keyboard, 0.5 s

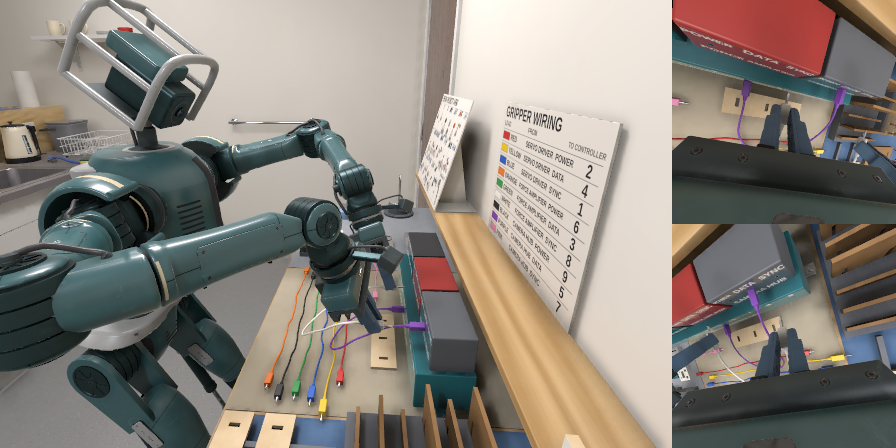R 54 361 508, 42 89 20, -18 29 -94, 11. L 100 378 658, 32 88 -35, -8 -34 -94, 11. Base. Camera 506, 0 36 93, 100 1 0

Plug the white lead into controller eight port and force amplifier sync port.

R> d15 w3 q4 l1 x11 L> d12 f13 s8 e1 x11
